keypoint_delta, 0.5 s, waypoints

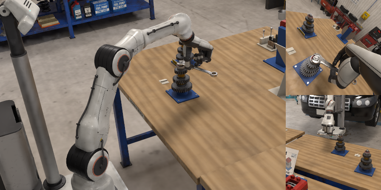R 164 825 1635, -6 100 0, 74 5 67, 3, tips 23 49 155, 26 83 157, 9 62 97, -14 58 87, -30 56 78. Base. Camera 998, -5 50 86, 100 10 0

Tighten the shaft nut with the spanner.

R477500482502499512501499497t501504498i501495497m500500500r500500500l501500500 B500500500
